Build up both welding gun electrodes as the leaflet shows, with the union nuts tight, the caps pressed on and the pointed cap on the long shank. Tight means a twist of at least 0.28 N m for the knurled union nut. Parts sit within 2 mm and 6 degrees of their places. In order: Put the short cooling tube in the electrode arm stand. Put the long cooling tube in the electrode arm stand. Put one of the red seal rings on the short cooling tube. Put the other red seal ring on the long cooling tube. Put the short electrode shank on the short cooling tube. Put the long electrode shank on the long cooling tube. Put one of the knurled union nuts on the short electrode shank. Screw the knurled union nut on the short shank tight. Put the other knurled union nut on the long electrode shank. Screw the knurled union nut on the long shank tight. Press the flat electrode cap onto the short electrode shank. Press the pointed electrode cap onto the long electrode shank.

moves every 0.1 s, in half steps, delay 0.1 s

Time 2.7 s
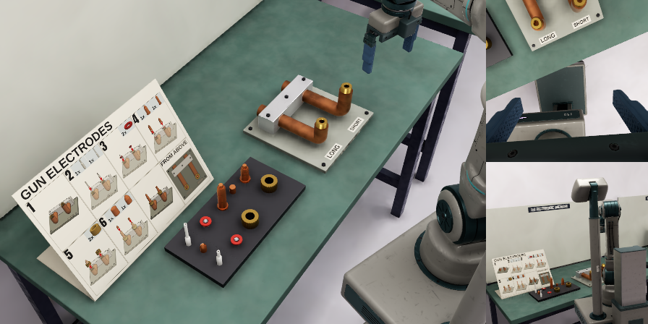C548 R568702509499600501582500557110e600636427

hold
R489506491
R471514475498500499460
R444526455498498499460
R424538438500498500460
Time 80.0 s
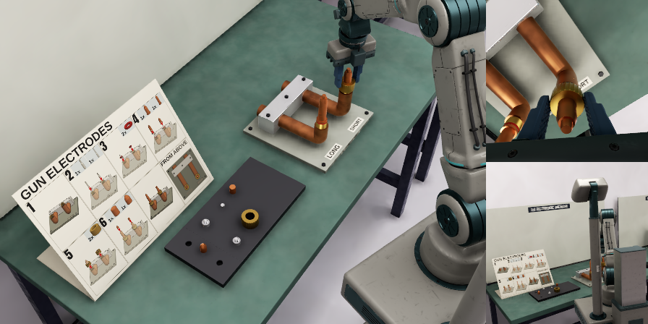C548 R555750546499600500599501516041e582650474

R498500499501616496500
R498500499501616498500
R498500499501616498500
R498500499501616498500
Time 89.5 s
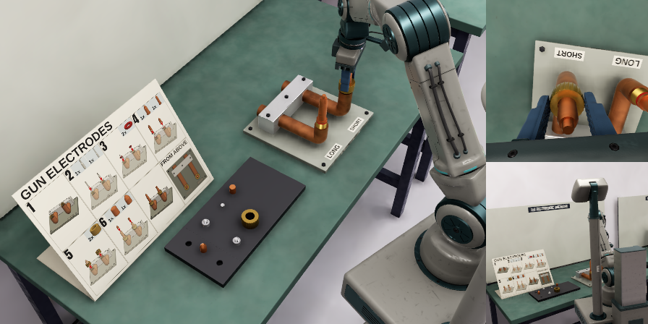C548 R555750546500600499446499416041e566653469

R497498503503572500500
R499498502501560498500
R500498500503548497500
R500498500501528498500
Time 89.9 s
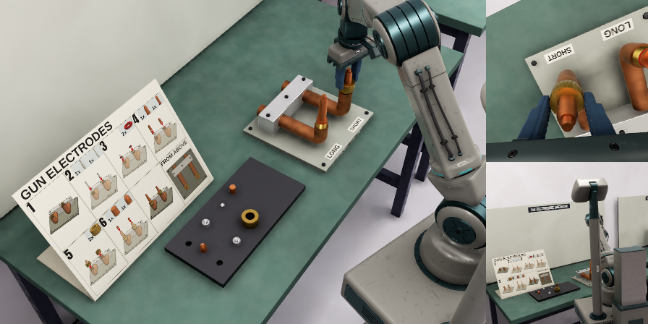C548 R555750546500600500416500446040e562654468

hold
hold
R500498500500504500519
R500496500
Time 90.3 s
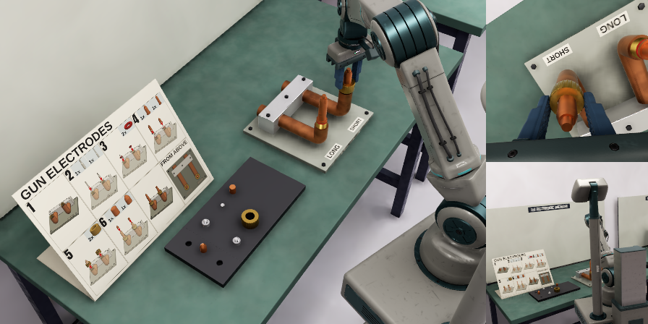C548 R555750546500600500413500450041e562654467

R501496498
R501494498501500498500
R500476500500490500500
R498452499500476500500
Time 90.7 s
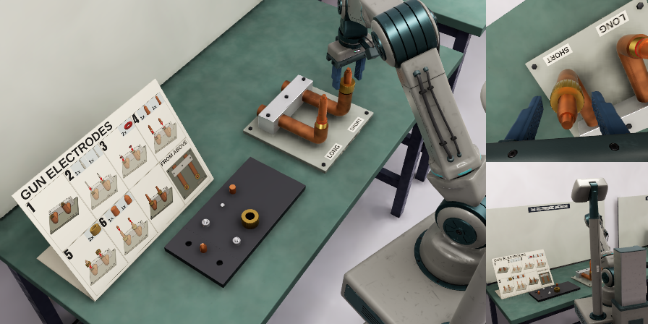C548 R555748546500600500414500449059e563653467

R497422497500452500500
R492404488498430499500
R479410472497418500500
R465434449499414502500
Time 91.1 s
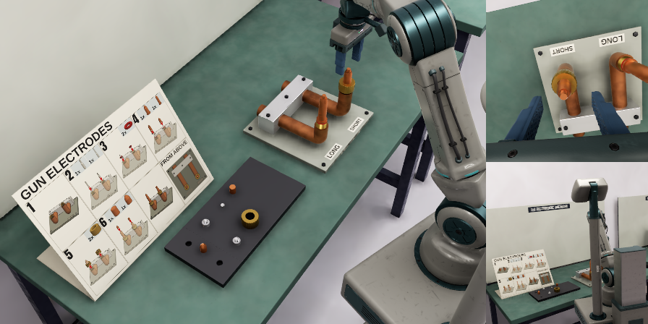C548 R554732545500600500438501421059e568649463

R447468424499414502500
R434496405500414500500
R429520401498416499500
R429536401498416499500
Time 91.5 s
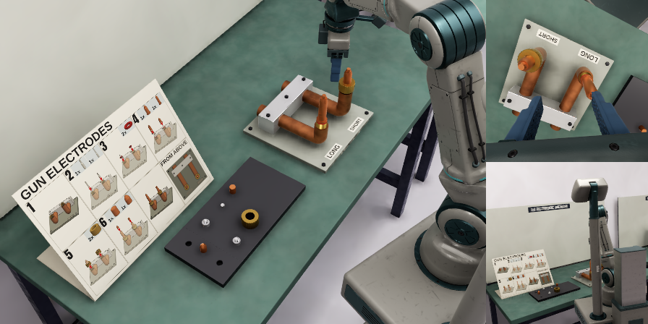C548 R540728526500600501503501400059e576642450

R432546403497416500500
R434550402499416502500
R435554406499416502500
R435556406500414500500
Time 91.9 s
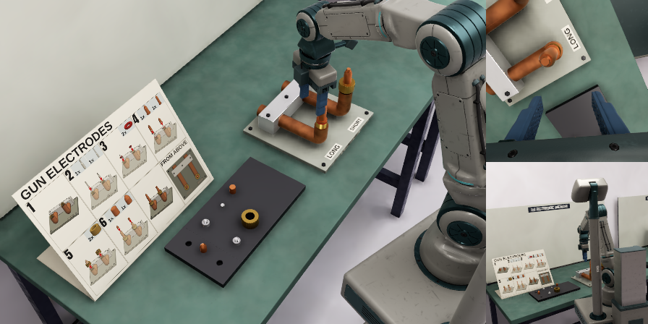C548 R527737508500600501554501416059e576641446

R434558408498414499500
R434556405497416500500
R435554406497416500500
R435556406499416502500
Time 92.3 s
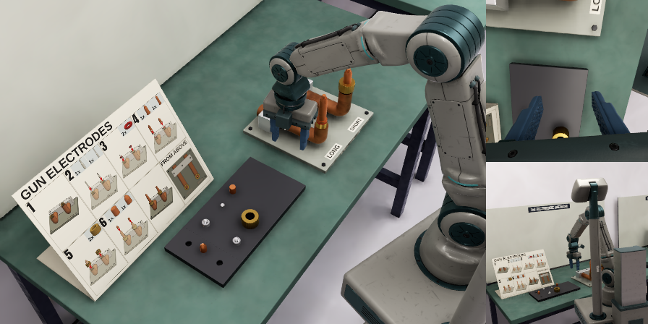C548 R513749489500600500593500462059e572642444

R434556408499416502500
R435556406499416502500
R439556411500414500500
R445558419500416500500
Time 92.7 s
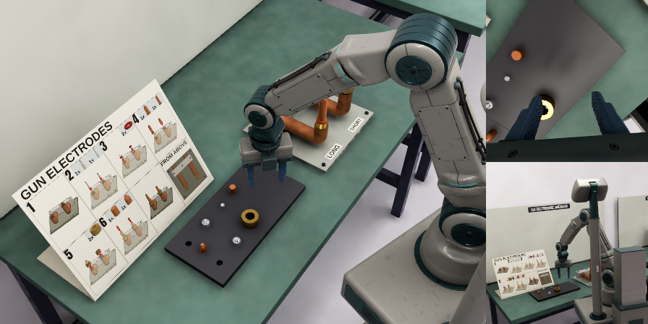C548 R498762467500600500595500530059e560647443

R458552441497430500500
R474542465497446500500
R489524485499468502500
hold
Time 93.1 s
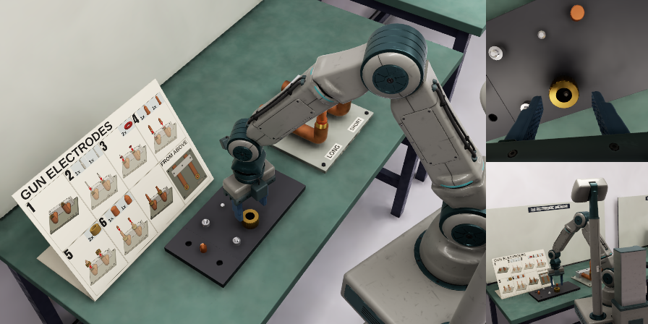C548 R492771459500600500575500566059e553651445

hold
hold
hold
hold
R500512500
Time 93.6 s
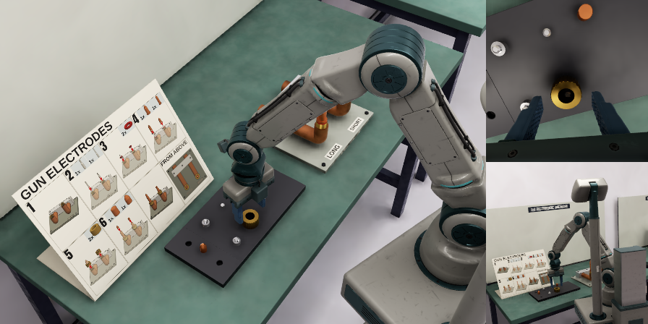C548 R492771459500600500575500566059e553651445

R497522500
R497526500
R499522502
R502514501
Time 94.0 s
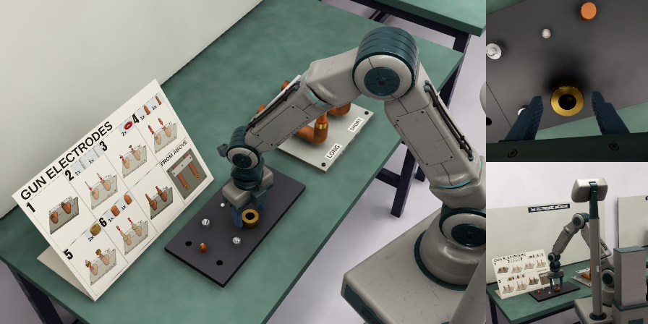C548 R491775459500600500575500566059e550653446

hold
R500500500
R500498500500500500460
R500500500500500500460
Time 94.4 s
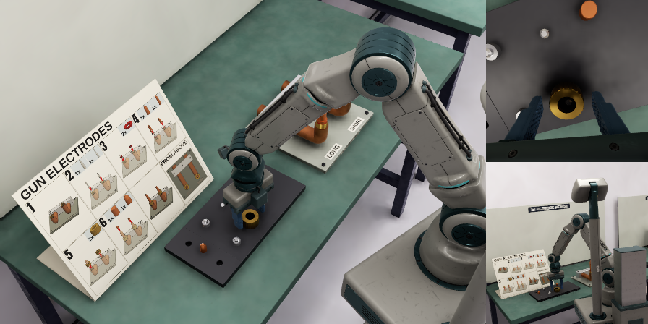C548 R491776459500600500575500566051e549653446

R500500500500500500460
R500500500500500500490
R500500500500500500490
R500500500500500500490
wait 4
R503482505500488500500
R508462512500472500500
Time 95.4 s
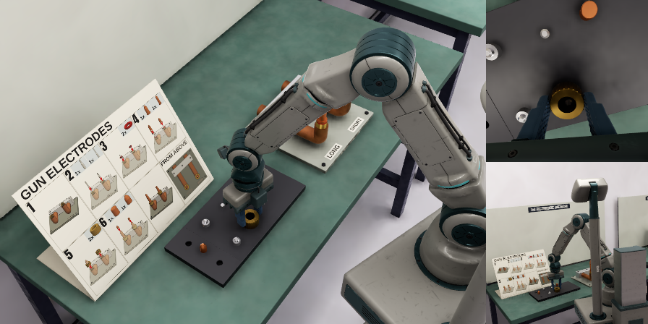C548 R491776459500600500575500566041e550653446

R521442531500442500500
R534434547500416500500
R545434564498402499500
R551438572498400499500
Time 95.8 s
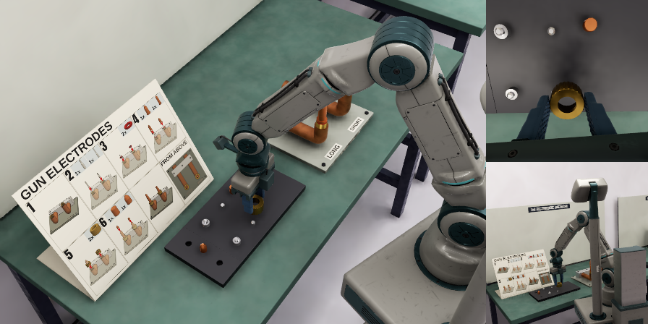C548 R495766464500600500545500589041e558649448

R553442576497400500500
R555442578499398502500
R555444578500398500500
R555444578500398500500
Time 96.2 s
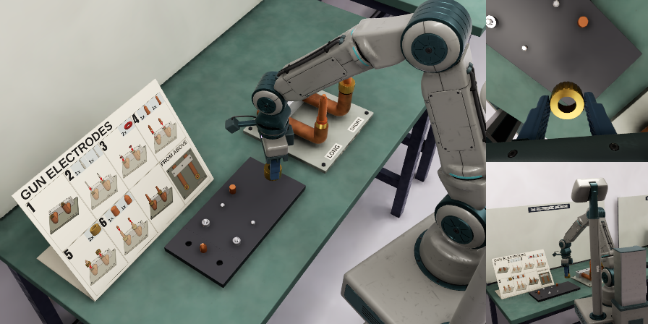C548 R508752482499600500466500594041e576643453

R555444578500398500500
R555442578500400500500
R555444578500400500500
R555444578500398500500
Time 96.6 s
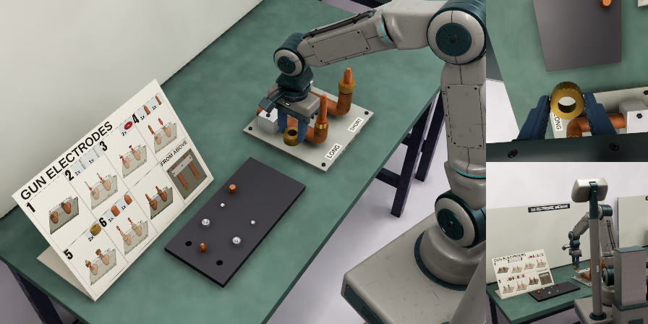C548 R520740498500600500413500549041e585641454

R555446578500398500500
R555448578500398500500
R551462572498398499500
R544476563498404499500
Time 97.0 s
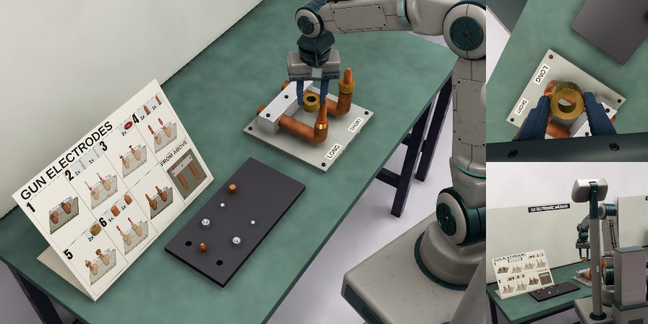C548 R531730514500600500402500478041e590641456

R529496540500426500500e524506531
R514508520500452500500e541512545
R508514509499466502500e556520561
R505510510499472502500e557524559
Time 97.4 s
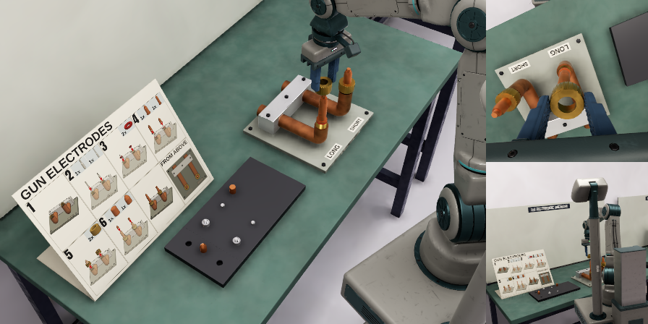C548 R537729521501600500423501436041e598644465

R503504505500482503500e536516535
hold
R498500496500500500500
hold
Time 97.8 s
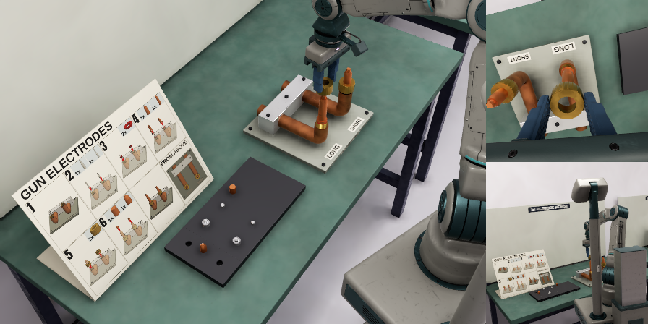C548 R537730522499600500431500428041e603646470

R500500500
R500502500
R504510498e505502507
R505522497e510506513
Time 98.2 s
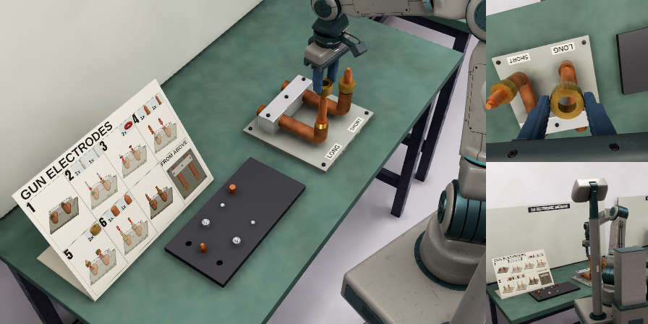C548 R537731522500600500430500428041e603646470

R504536495e513514524
R500548497e514520536
R500554500e515524541
R500554500e506522536
